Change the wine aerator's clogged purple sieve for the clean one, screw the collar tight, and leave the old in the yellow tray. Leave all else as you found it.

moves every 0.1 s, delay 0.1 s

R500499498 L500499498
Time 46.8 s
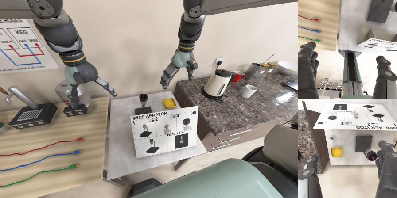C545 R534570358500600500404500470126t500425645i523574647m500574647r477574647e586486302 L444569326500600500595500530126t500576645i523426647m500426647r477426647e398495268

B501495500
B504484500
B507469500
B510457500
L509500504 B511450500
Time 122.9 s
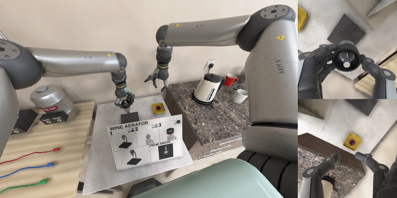C545 R515601381496600503426496567033t500474644i523603629m500525646r477603629e572513331 L460621364500600500426500433051t500533644i523472645m500465646r477473645e427522300

L501499498500555500500e507498500
L501499498500555500500e504503502
L501499498500556500500e503504502
L501499497500556500500e502504502
L500499497500555500500e503503502
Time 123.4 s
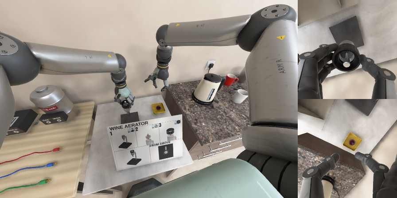C545 R515601381496600503426496567033t500474644i523603629m500525646r477603629e573513330 L460621365500600500405500531051t500533644i523472646m500465646r477473646e429519299

L500499497500555500500e503503502
L500499496500556500500e503503502
L500499496500555500500e503503502
L499499496500556500500e503503502
L499499496500555500500e502504502
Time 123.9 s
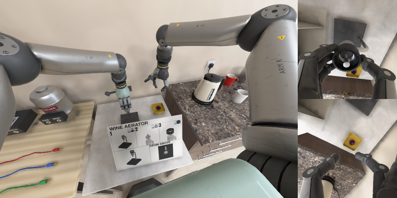C545 R515601381496600503426496567033t500474644i523603629m500525646r477603629e572513330 L460621364500600500478500598050t500533644i523473646m500465646r477474646e428520299

L499499497500556500500e503503502
L498499497500555500500e503501501
L498499497500555500500e502502501
L498499497500556500500e501504501
L497499497500555500500e501503501
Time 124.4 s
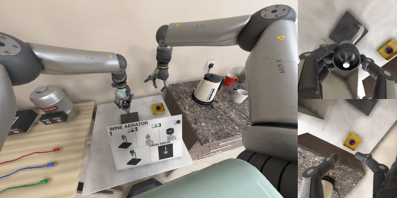C545 R515601381496600503426496567033t500474644i523603629m500525646r477603629e572513330 L460621364500600500574500568050t500533644i523472646m500465646r477474646e429520299

L497499498500555500500e502502501
L497499498500555500500e503501501
L497499498500554500500
L498499499500546500500
L498499499500535500500
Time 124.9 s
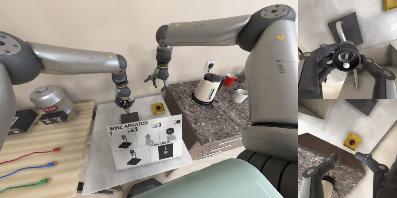C545 R515601381496600503426496567033t500474644i523603629m500525646r477603629e572513330 L460621364500600499596500472050t500533644i523472646m500465646r477474646e430518299

L498499499500520499500
hold
L498499499
hold
Lt500479494i500508498m500516497r500507498
Lt500493499i500503500m500506500r500503500
L498498499t500501500i500499500m500499500r500499500
hold
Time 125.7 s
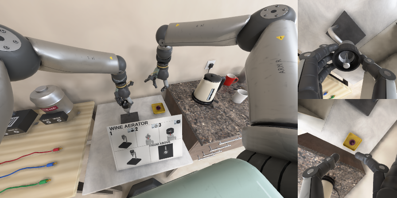C545 R515601381496600503426496567033t500474644i523603629m500525646r477603629e572513331 L460621364500600499581500442052t500534645i523472646m500464647r477473646e431516298

Li500499500m500499500r500499500
Lt500499500i500499500m500499500r500499500
L499499499501496500500t500501500i500496500m500497500r500496500
L499499499501478500500t500506500i500489500m500494500r500490500
L499499498500459500500t500508500i500488501m500493500r500488501
L499499498500449500500t500509500m500495500
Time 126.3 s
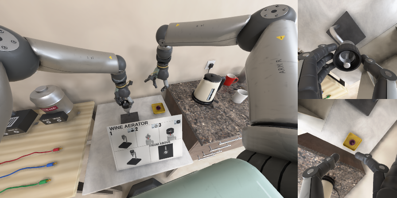C545 R515601381496600503426495567033t500474644i523603629m500525646r477603629e572513330 L460621364500600500589500454059t500538645i523468646m500461647r477469646e430517298

L499500498500446500500t500504500i500496500m500499500
L499499499500445500500t500501500m500501500r500497500
L499499498500444500500t500498500m500502500
L500500498500445500500
L500500498500445500500
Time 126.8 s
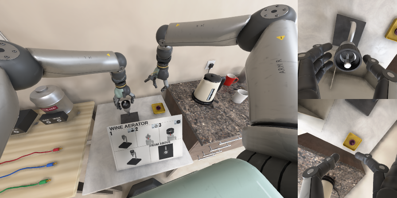C545 R515601381496600503426496567033t500474644i523603629m500525646r477603629e572513330 L460621364500600500587500550069t500544645i523460646m500458647r477459647e425524300

L499499498500445500500e501511504
L499499498500444500500e502505502
L500499498500444500500e504503502
L500499498500444500500e505501502
L500499498500444500500e504503502
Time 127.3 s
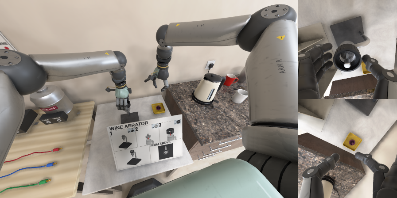C545 R515601381496600503426496567033t500474644i523603629m500525646r477603629e572513330 L460621364500600500501500600066t500543645i523459646m500458647r477459647e424528301

L499499498500445500500e503504502
L499500498500445500500e503502501
L499500499500444500500e504501501
L499500498500444500500e503501501
L499499498500445500500e502502501
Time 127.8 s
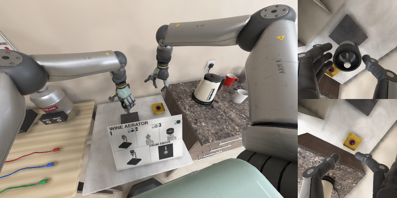C545 R515601381496600503426496567033t500474644i523603629m500525646r477603629e572513330 L460621365500600500414500551066t500543645i523459646m500458647r477459647e424528302

L499499498500446500500e502503501
L499499498500451500500e502503501
L499499498500470500500
hold
L499499498500498500500
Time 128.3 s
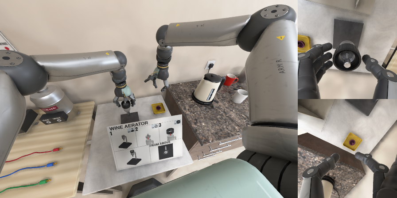C545 R515601381496600503426496567033t500474644i523603629m500525646r477603629e572513330 L460621364500600500406500467066t500543645i523459646m500458647r477459647e424529302

hold
hold
Lt500498500i500502500m500502500r500502500
L500498499t500495500i500505500m500505500r500505500
Lt500491500i500509500m500508500r500509500
Lt500489500i500511500m500511500r500511500
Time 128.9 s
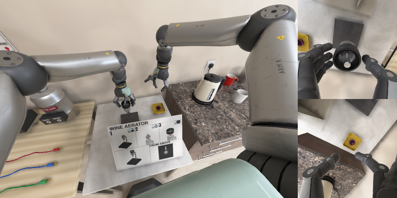C545 R515601381496600503426496567033t500474644i523603629m500525646r477603629e572513330 L460621365500600500406500465064t500542645i523461646m500460647r477460647e424529302

Lt500497500i500501500m500502500r500501500
L499499498500504500500t500489498i500504499m500505499r500504499
L500499498500522500500t500479494i500507498m500511497r500508498
L500499498500542500500t500472491i500512497m500516496r500512497
L501499498500552499500t500475492i500510498e508487497
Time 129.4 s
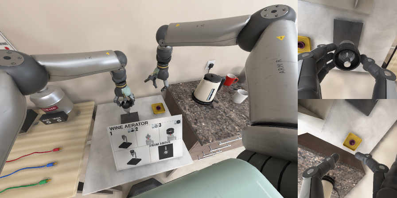C545 R515601381496600503426496567033t500474644i523603629m500525646r477603629e572513330 L460621365499600499402499478053t500534645i523470646m500464647r477469646e425528302

L501499498500554499500t500472491i500513498m500522496r500511498
L501498497500557500500
L501498497500557500500
L500499496500556500500e507493498
L500499496500556499500e502499500
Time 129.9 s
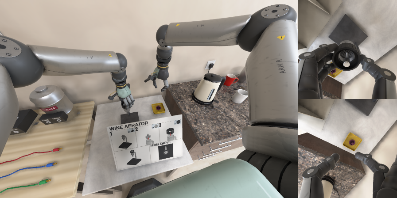C545 R515601381496600503426496567033t500474644i523603629m500525646r477603629e572513330 L460621365500600499430500571051t500533644i523472646m500464647r477473646e429521299

L500499496500555499500e501502501
L499499496500556500500e502502501
L499499496500555500500e502502501
L499499497500551500500e502504502
L498499497500545500500e501505502
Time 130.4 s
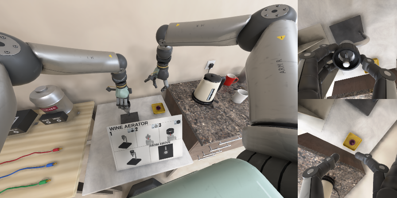C545 R515601381496600503426496567033t500474644i523603629m500525646r477603629e572513330 L460621364500600499525500597051t500533644i523472646m500464647r477473646e429520299

L498499497500537500500
L498499498500527500500
L498499498500521500500e501503501
L498498498500519500500
L498499498500518499500
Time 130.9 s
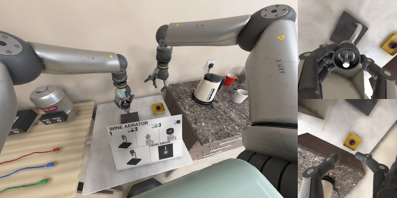C545 R515601381496600503426496567033t500474644i523603629m500525646r477603629e572513330 L460621364500600499578501563051t500533644i523472646m500464647r477473646e429520299

L498499498501518500500e500501500
L497499498501519500500
L498499498500519500500e500505502
L498499499500519500500
L498499499500519499500e501504502
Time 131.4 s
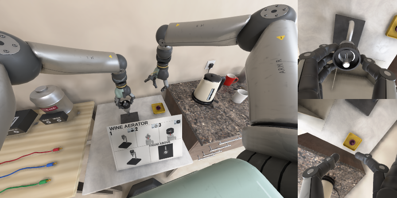C545 R515601381496600503426495567033t500474644i523603629m500525646r477603629e572513330 L460621364500600500595501533051t500533644i523472646m500464647r477474646e429520299

L498499499500518500500
L498499499500513500500e501505502
L498499499500510500500i500513496r500506498
L498499499500508500500
L498499499501507500500
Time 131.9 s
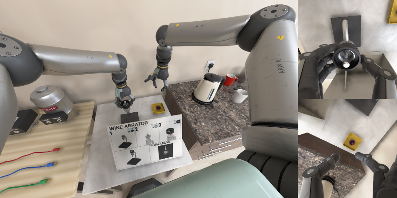C545 R515601381496600503426496567033t500474644i523603629m500525646r477603629e572513331 L460621364500600499600500507051t500533644i523472646m500465647r477475646e428520300

L499499498500498500500
hold
Lt500473492i500512497m500520496
L499499498
hold
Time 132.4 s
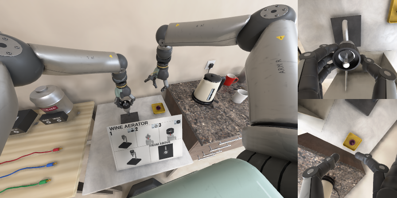C545 R515601381496600503426496567033t500474644i523603629m500525646r477603629e572513330 L460621364500600499600501507051t500533644i523473646m500465647r477474645e429520300

Lt500483496i500507498m500512498r500504499
L499498498t500497500i500501500m500502500r500501500
Lt500501500i500499500m500499500r500499500
hold
Lt500500499i500499500m500499500r500499500
Lt500500499m500499500r500499500
Lt500503500i500496500m500496500r500496500
Lt500508500i500488500m500493500r500487500
L499495498t500513501i500483500m500490500r500482501
L499485498t500513501i500485501m500489500r500483501
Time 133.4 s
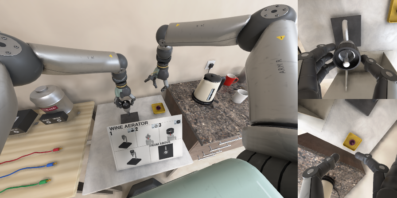C545 R515601381496600503426496567033t500474644i523603629m500525646r477603629e572513330 L460621364500600499600501506063t500539644i523465646m500459647r477466646e429520300

L497473497t500511500i500488500m500490499r500487500
L490464494t500506500i500494500m500494500r500493500
L479463489m500498500
L465472483501500499500m500501500
L458481479
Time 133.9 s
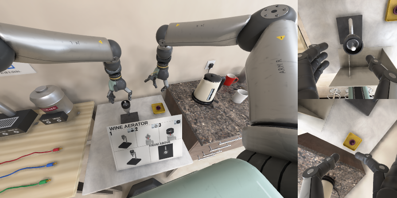C545 R515601381496600503426495567033t500474644i523603629m500525646r477603629e572513330 L454605361500600500600500506085t500551645i523451647m500448647r477450647e425511295

L459488480
L466492483
L475494487
L483496491
L492498495
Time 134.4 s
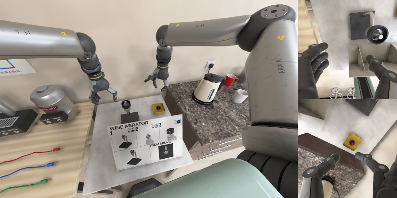C545 R515601381496600503426496567033t500474644i523603629m500525646r477603629e573513331 L436600353501600500600499506084t500551645i523451647m500449647r477450647e409504285

hold
hold
hold
hold
hold
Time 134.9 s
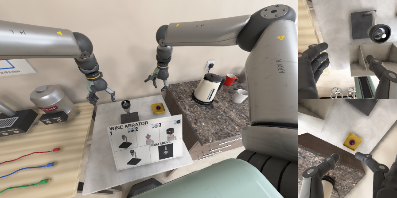C545 R515601381496600503426496567033t500474644i523603629m500525646r477603629e572513330 L435600352500600500600500506084t500551645i523451647m500449647r477450647e408504283

hold
hold
hold
hold
hold
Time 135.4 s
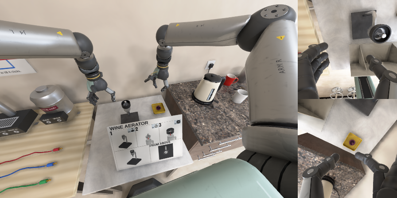C545 R515601381496600503426496567033t500474644i523603629m500525646r477603629e572513330 L435600352500600500600500506084t500551645i523451647m500449647r477450647e408504284

done
